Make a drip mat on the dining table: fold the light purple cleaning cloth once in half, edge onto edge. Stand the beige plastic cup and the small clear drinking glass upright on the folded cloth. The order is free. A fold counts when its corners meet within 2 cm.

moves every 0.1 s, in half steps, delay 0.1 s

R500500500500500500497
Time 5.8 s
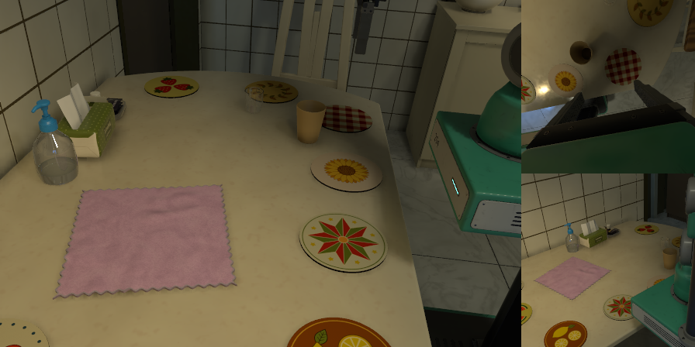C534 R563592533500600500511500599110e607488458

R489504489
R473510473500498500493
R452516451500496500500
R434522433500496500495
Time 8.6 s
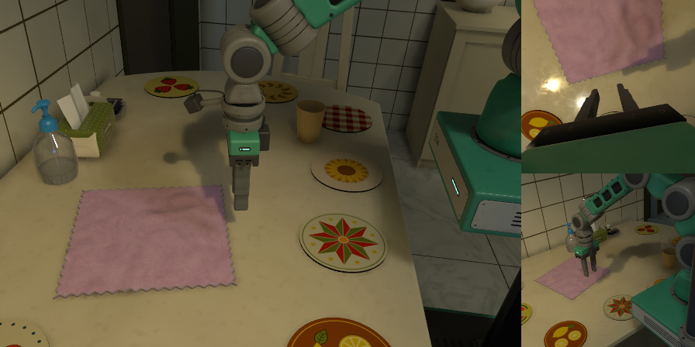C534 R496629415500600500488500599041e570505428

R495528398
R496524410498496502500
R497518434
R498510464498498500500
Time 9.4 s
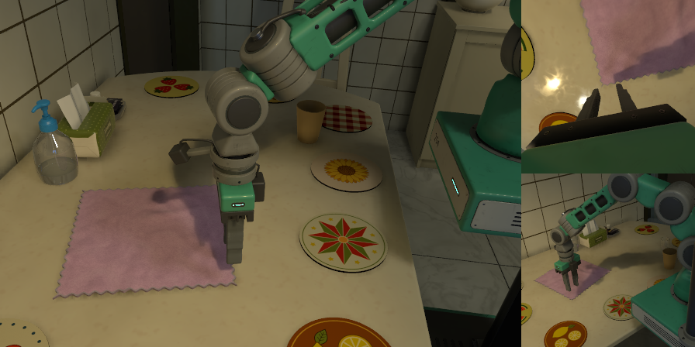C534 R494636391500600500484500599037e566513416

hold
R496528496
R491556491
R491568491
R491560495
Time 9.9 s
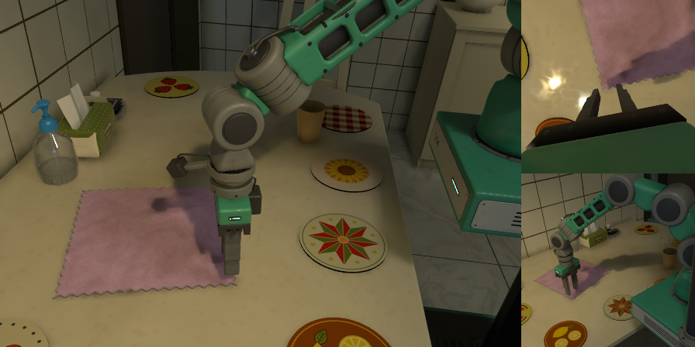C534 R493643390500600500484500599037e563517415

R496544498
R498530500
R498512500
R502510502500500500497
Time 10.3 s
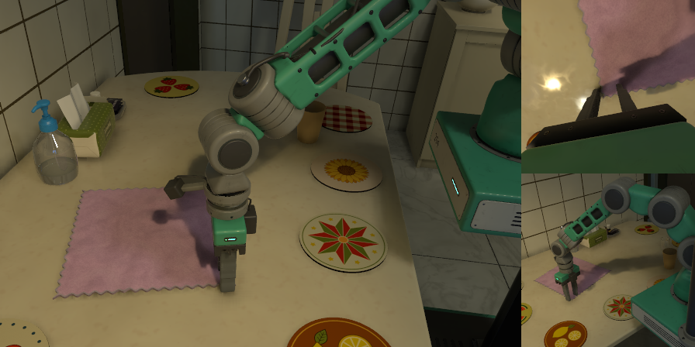C534 R492650390500600500484500599037e560523413

R502510502500500500496
R502508500500500500509
hold
hold
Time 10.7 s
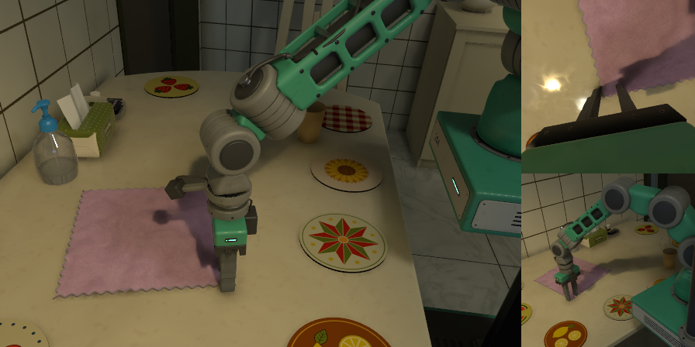C534 R492651390499600501484499599033e560523413

R504508500498498498500
hold
hold
hold
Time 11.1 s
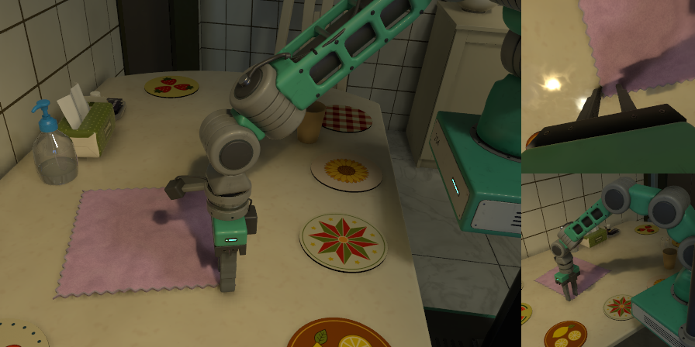C534 R492651390499600500484500599036e560523413

R502508502500500498490
R502506504500500498490
R503506506498500500490
R501506508498500500490
R503506508500500498490
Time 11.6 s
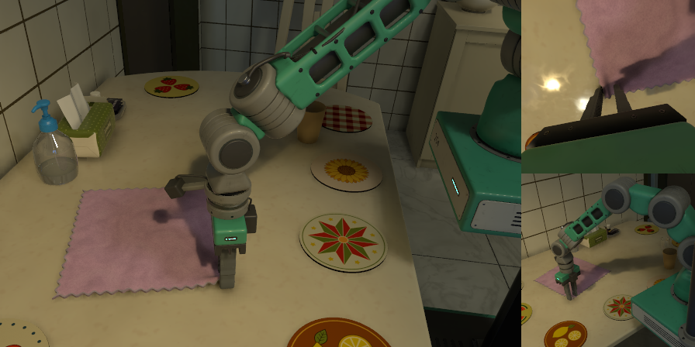C534 R492650391499600500484500599026e560523414

R501506508500500498490
R501506508500500498490
R501506508500500500492
R501506508500500500495
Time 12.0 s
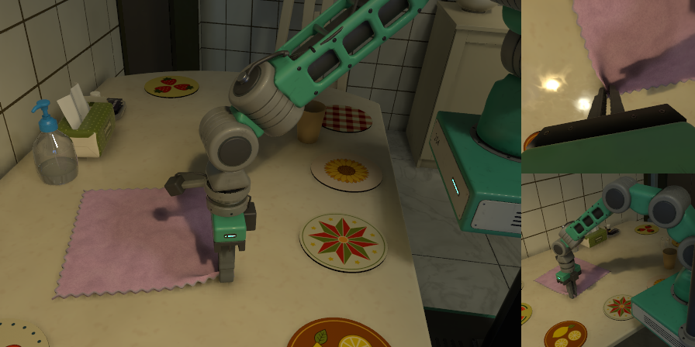C534 R492650392500600501484499599008e560523414

R501506508
hold
R503502506498498498500
R501480512498496498500
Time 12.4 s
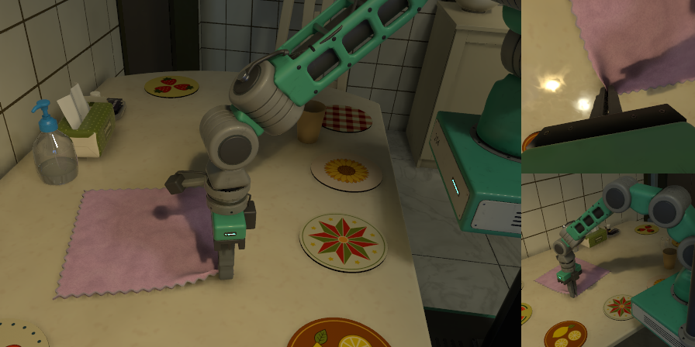C534 R492650393499600500484500599005e560522415

R498452522496492496490
R494428535494488497500
R493420543491486495500
R491422551489484495500
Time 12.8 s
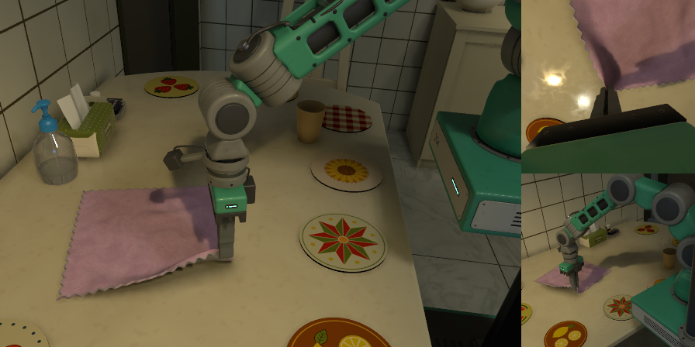C534 R491640398501600497478503597004e562517419

R490426557489482495500
R493430563489482495500
R495436567489482493500
R497440569489480493500
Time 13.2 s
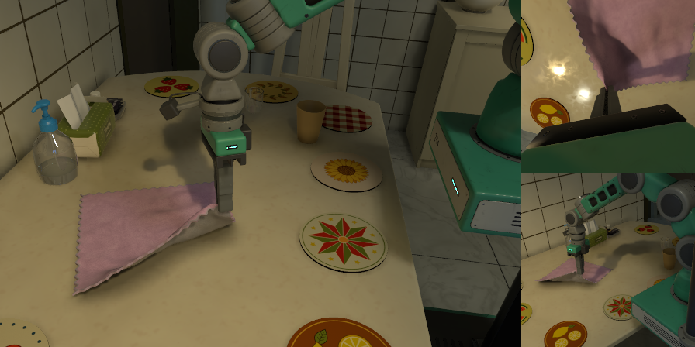C534 R490625410504599489466512593004e565510428

R496442573489480493500
R498450579487478493500
R499462581487478493500
R499474566489482495500
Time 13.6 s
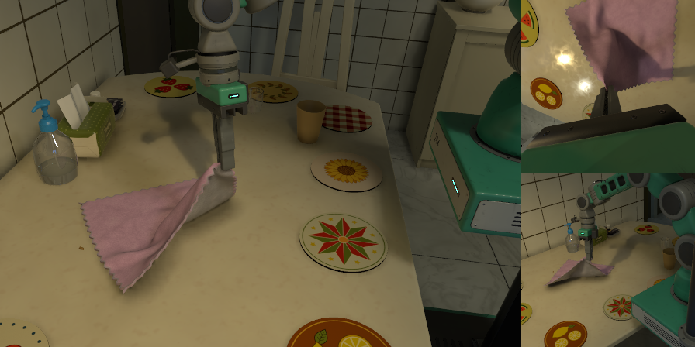C534 R490614426510598482453521586004e566508438

R501484546494488497500
R501490526496492498500
R499496512498496498500
hold
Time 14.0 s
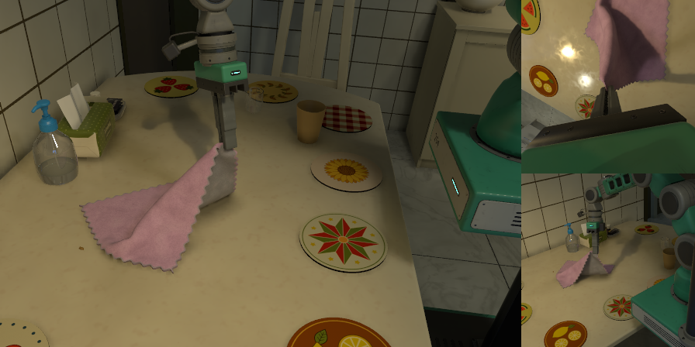C534 R490611434514597479447525581004e564509444

R500500502
hold
hold
hold
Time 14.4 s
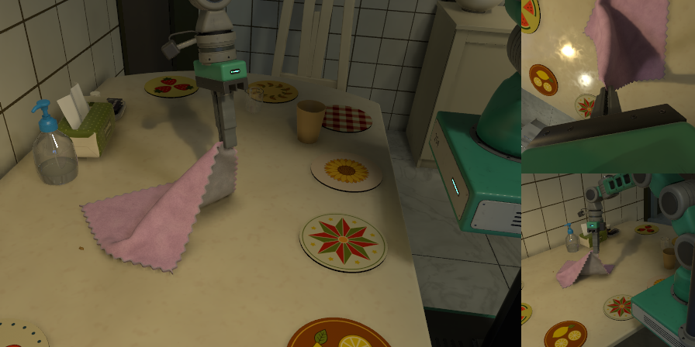C534 R490611435514597479447526581004e564510445

hold
R502514522
R503528546500502500500
R499544563500504500500
R491552565500506500500
R484562560500506500500
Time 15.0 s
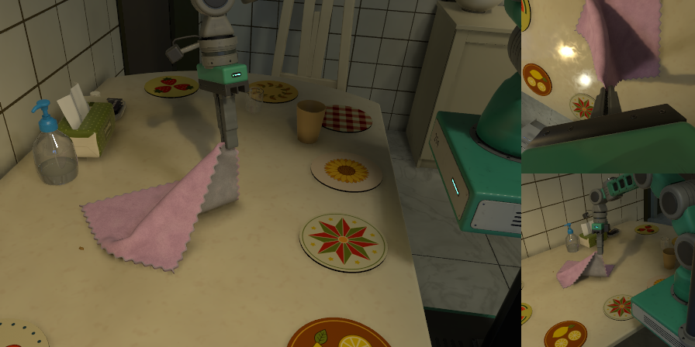C534 R490616442514597478448526582004e563512448

R476564553
R471566549500502502500
R471568545
R473564543
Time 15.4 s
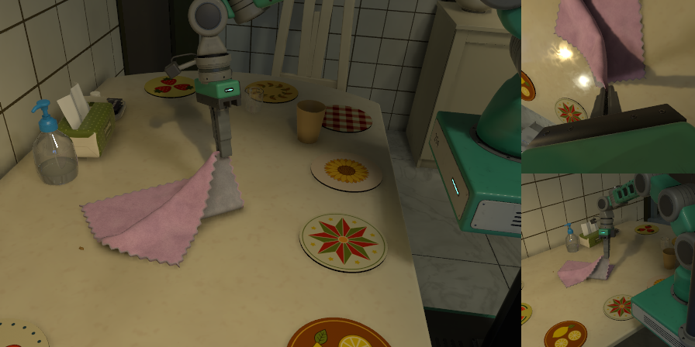C534 R486629454514596477451527583004e557522454

R476558537
R481554528
R484548524
R488538517
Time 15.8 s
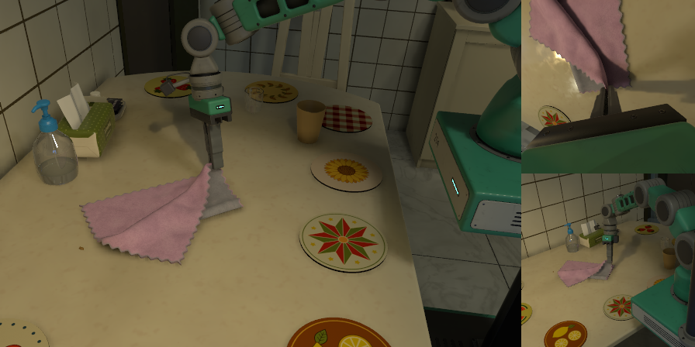C534 R481641462513596477451526583004e552535459

R489530513
R493520509
R496510504
R500504502
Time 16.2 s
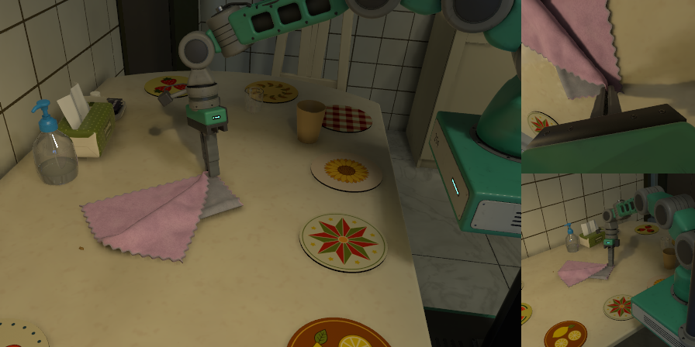C534 R479648465513597477451526583004e550542460

hold
R500500500
hold
hold
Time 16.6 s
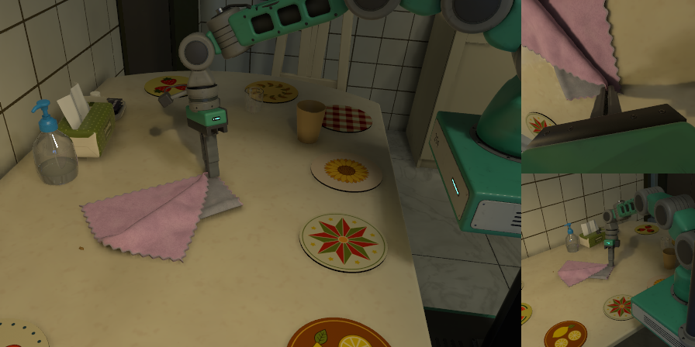C534 R479648465513597478451526583004e550542461

R502500500500500500529
hold
R500500500
hold
hold
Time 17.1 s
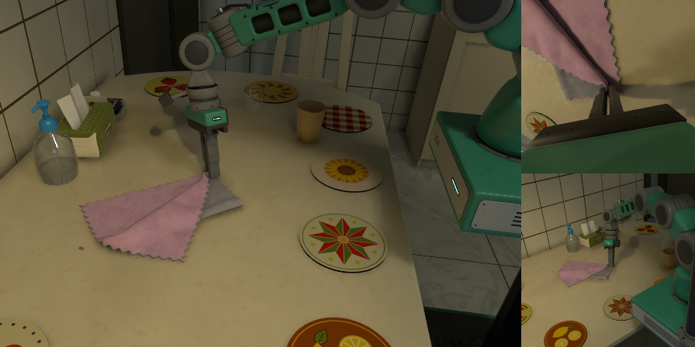C534 R479648465513597478451526583012e551542460

hold
hold
hold
R500494498
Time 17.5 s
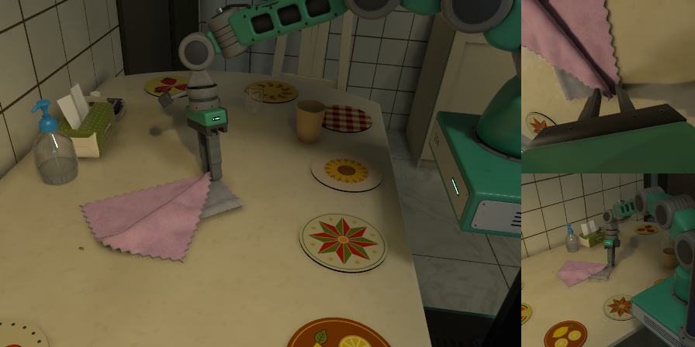C534 R479648465513597478451526583033e550542460

R499468488
R497446476
R496442460502490502500
R494456446504480504500
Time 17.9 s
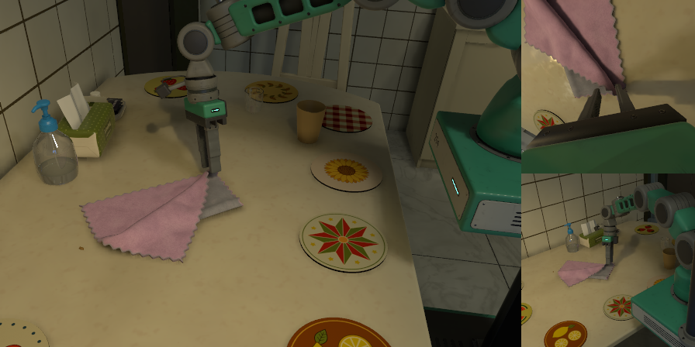C534 R479641462512597478450525583033e551538459

R491474435505472506500
R490488425505466508500
R489498419505462510500
R489500417507462509503
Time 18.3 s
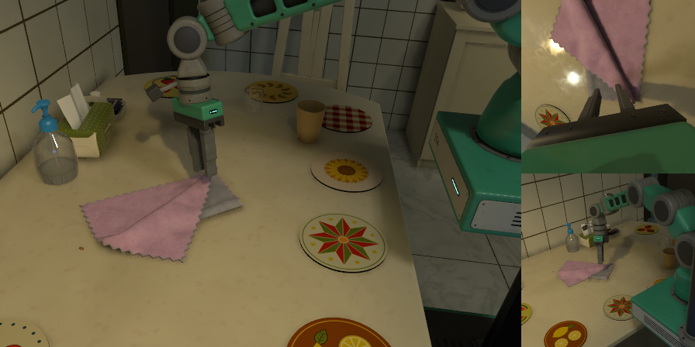C534 R477636448512598484433520571033e552531450

R489502415507464509500
R487502415505464510500
R487502415505464510500
R487502415507464509500
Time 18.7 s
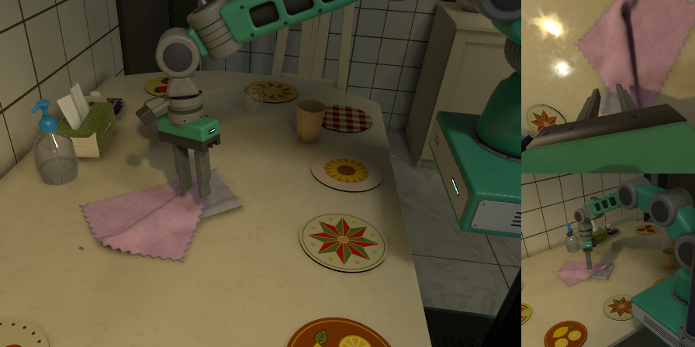C534 R474637430509599491415512552036e552529439

R487502415507464509500
R487502415505462510500
R487502419505464510500
R490502425505468510500
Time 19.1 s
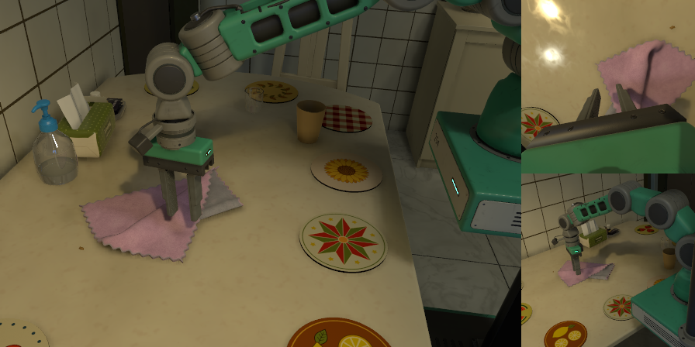C534 R471637413504600497404505528036e552530428

R492502447503478508500
R495500470502486504500
R497500488500494502500
R499500492
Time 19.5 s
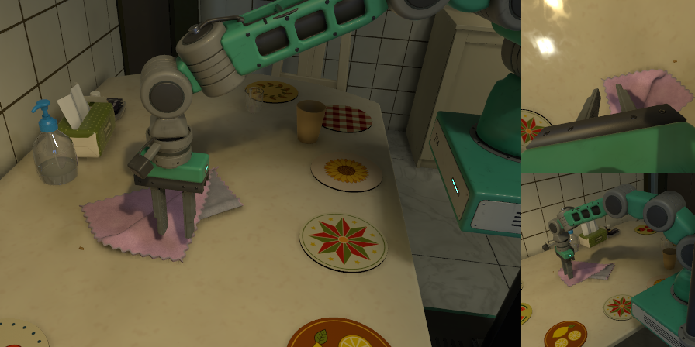C534 R469637403500600500401500514036e552531421

hold
R500500500
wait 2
R498524502500506500500
R498550502500512500500
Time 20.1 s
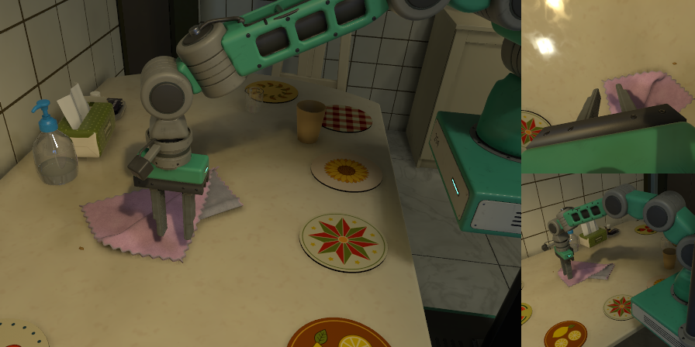C534 R469638403500600500401500514036e552531420

R498562502500510500500
R498552500500506500500
R498538500
R498526500
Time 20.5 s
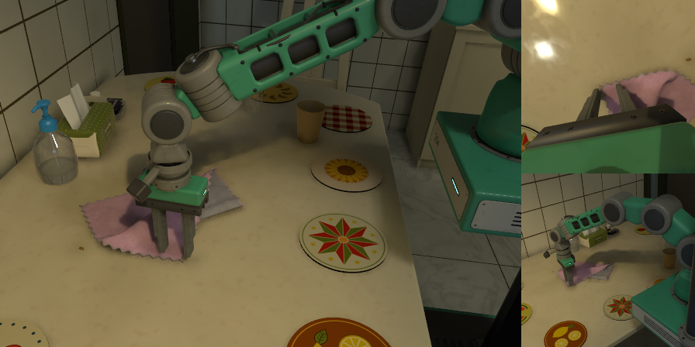C534 R469649403501600500402501520036e550538420

R500512500500500502500
R502508500
hold
hold
R502508500500500498490
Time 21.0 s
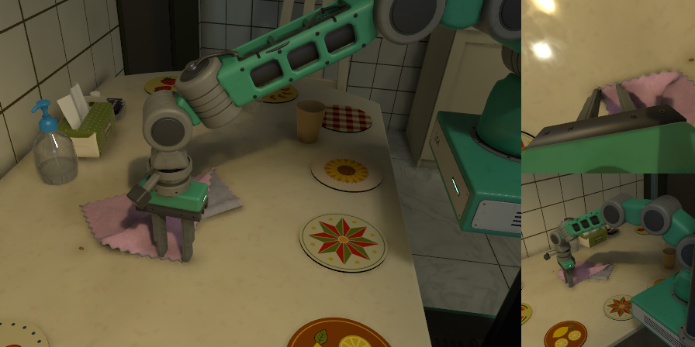C534 R468650403499600500402499520036e549540420

hold
hold
hold
hold
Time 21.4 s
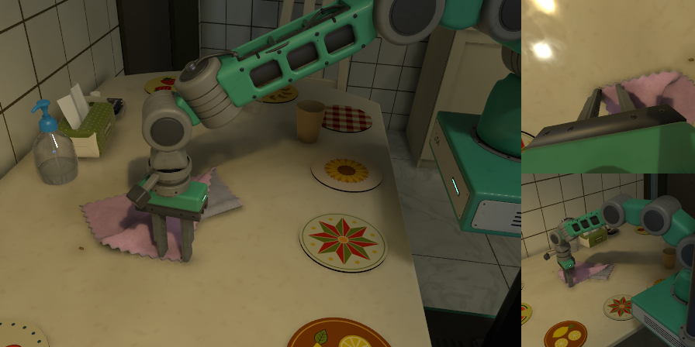C534 R468650403499600500402499521030e549540420

hold
R502508502500500498490
R500508502500500498490
R498508502500500498491
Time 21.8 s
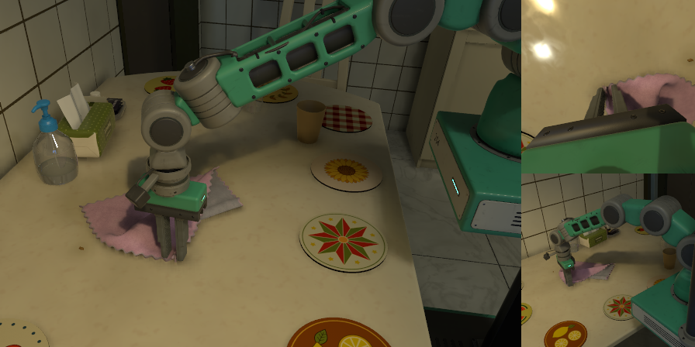C534 R468650403499600500402500521016e549540420

R496508502500500500493
R494508503500500500492
R494508503500498498493
R496508502
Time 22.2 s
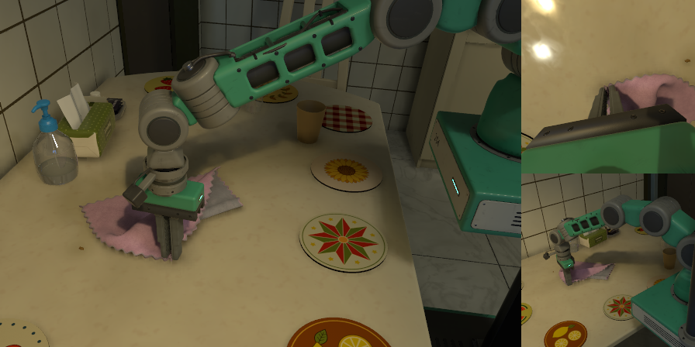C534 R467650403499600500402499520008e549541420

R494508503500500500500
hold
R498508500
R498504502
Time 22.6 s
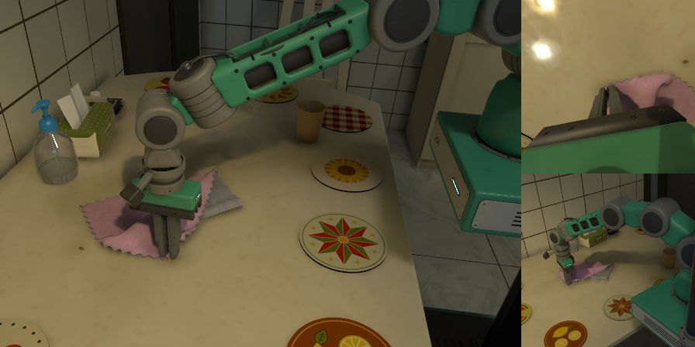C534 R466650404499600500402499520008e548542420

R497482508496506502500
R494458517493512507500
R484440522489518511495
R479442524489524511500
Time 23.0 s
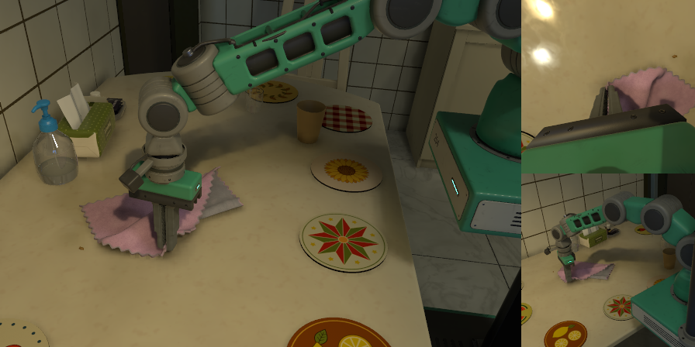C534 R464645406496600497403497526004e549538422

R471446525487526513500
R467450530486528516500
R465452530484528516500
R463454530484528516500
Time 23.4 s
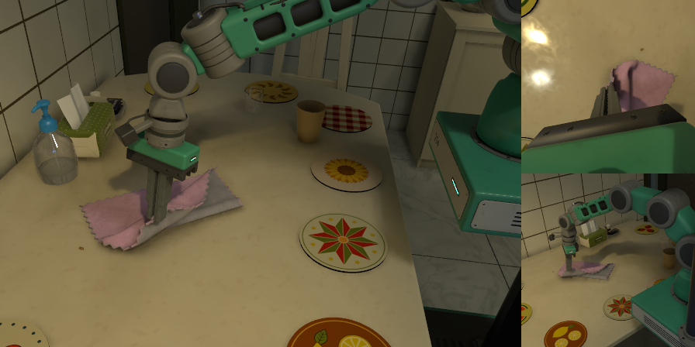C534 R458634411484598490411490544004e552529428

R459458531484528518500
R459460533484528518500
R457462533484528518500
R457466533486528516500
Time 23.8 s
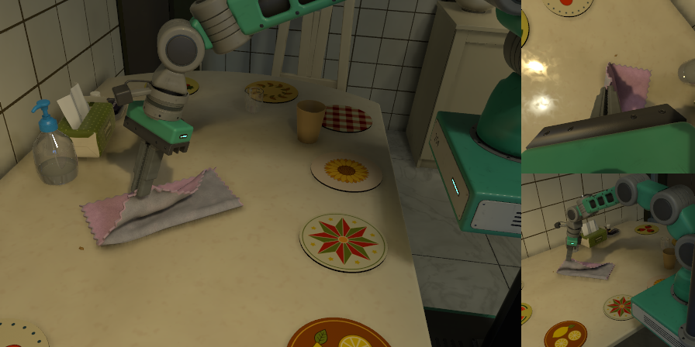C534 R450625418470594483422486562004e555524434

R463472528487524513500
R468476522491518511500
R481486512495512507500
R491494507496506504500
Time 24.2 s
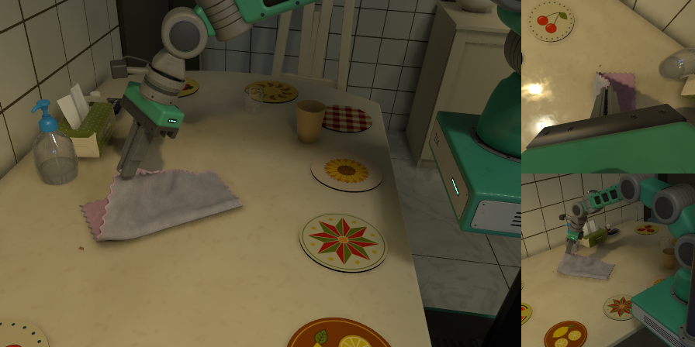C534 R443620423459589482434485574004e556522437

hold
hold
hold
hold
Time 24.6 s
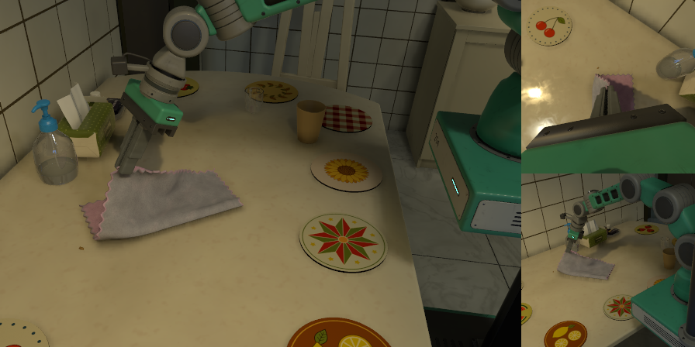C534 R443620424458589481435485575004e556522438

hold
R479518506498506502500
R457538511495512507500
R441558516493516509500
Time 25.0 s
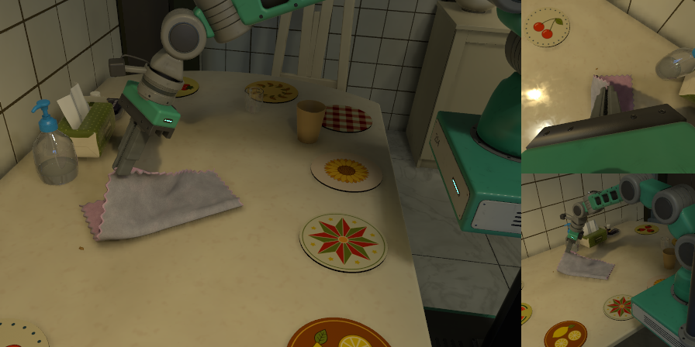C534 R440622425457588481437485576004e555523438

R438560519491518511500
R442562520491516511500
R448562520493514511500
R458556517497510508500
